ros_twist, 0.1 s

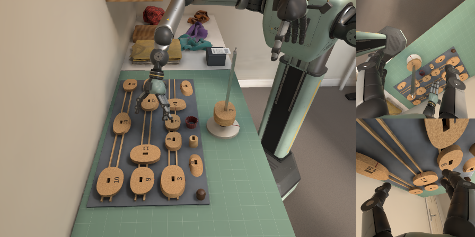R 737 -182 915, 45 29 -84, -47 88 5, 110, tips 0 -65 145, 23 63 147, 0 62 147, -23 101 131. L 433 147 1245, -2 12 -99, 98 19 0, 126, tips 0 76 145, 23 -74 147, 0 -74 147, -23 -74 147. Base. Camera 1121 489 1575, -46 -58 -67, -78 62 0

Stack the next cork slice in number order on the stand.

right_twist: {linear: {x: -0.003, y: -0.009, z: 0.000}, angular: {x: 0.00, y: 0.00, z: 0.00}}
right_gripper: {position: 0.111}
right_thumb: {thumb_x: 0.000, thumb_y: 0.000, thumb_z: 0.000}
right_index: {index_x: 0.000, index_y: 0.000, index_z: 0.000}
right_middle: {middle_x: 0.000, middle_y: 0.000, middle_z: 0.000}
right_ring: {ring_x: 0.000, ring_y: 0.000, ring_z: 0.000}
left_twist: {linear: {x: -0.005, y: -0.014, z: 0.003}, angular: {x: 0.00, y: 0.00, z: 0.00}}
left_gripper: {position: 0.126}
left_thumb: {thumb_x: 0.000, thumb_y: 0.000, thumb_z: 0.000}
left_index: {index_x: 0.000, index_y: 0.000, index_z: 0.000}
left_middle: {middle_x: 0.000, middle_y: 0.000, middle_z: 0.000}
left_ring: {ring_x: 0.000, ring_y: 0.000, ring_z: 0.000}
cmd_vel: {linear: {x: 0.021, y: 0.017}, angular: {z: 0.11}}
